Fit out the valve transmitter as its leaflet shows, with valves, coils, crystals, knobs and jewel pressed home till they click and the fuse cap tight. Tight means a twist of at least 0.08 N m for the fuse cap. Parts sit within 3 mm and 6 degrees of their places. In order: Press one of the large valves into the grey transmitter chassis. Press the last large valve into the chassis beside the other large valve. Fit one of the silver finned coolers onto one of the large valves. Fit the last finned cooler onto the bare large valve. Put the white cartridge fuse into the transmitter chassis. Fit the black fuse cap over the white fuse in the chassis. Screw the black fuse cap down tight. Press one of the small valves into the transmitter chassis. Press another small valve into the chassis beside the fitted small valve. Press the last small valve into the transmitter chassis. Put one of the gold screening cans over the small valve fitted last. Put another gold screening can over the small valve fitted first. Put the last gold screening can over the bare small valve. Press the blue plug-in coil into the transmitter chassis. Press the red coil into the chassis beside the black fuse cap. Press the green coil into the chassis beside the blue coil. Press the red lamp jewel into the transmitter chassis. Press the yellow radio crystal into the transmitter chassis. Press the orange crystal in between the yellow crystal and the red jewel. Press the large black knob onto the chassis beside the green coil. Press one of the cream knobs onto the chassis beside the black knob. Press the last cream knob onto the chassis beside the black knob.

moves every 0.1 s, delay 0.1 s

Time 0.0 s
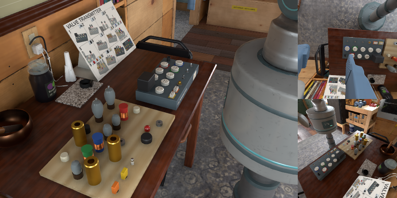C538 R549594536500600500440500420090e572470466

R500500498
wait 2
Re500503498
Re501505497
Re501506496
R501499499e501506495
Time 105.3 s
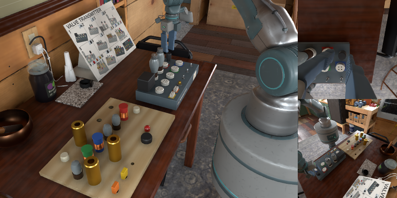C538 R530644553500600500566500575037e562533474

R486447473500491500500
R476466456500486499500
R470486445500482499506
R468500438499480500500
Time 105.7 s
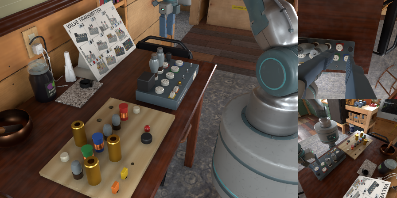C538 R523626540501600500554499584037e560520461

R470504437499480500500
R472506436499480500497
R472506436500479501500
R471506437500479501500
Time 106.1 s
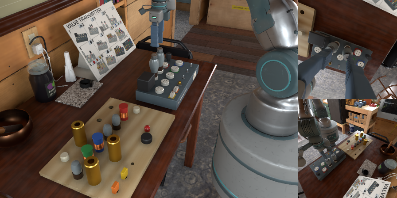C538 R511628515501600500528499596039e556511447

R470506437499480500500
R469507438499480500500
R468508439499480501500
R470509439499480501500
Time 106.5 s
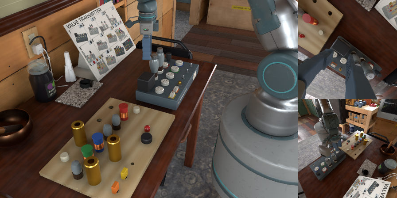C538 R498630489501600501499499600040e551507435

R471510439499480500500
R471509439499480500500
R471508439499480501500
R471507439499480501500
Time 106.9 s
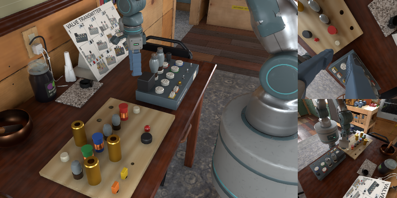C538 R485633465501600501470499595040e544506425

R470508439499480501500
R469509439499480501500
R470511439499480501500
R470516442499481500500
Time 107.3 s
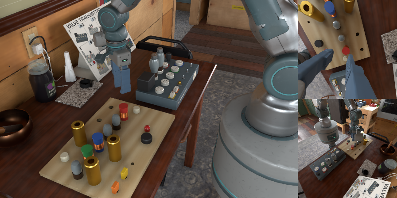C538 R473636440500600501444499583040e537508414

R472523449499483500500
R481530466499489501500
R491531483499495501500
R499520495
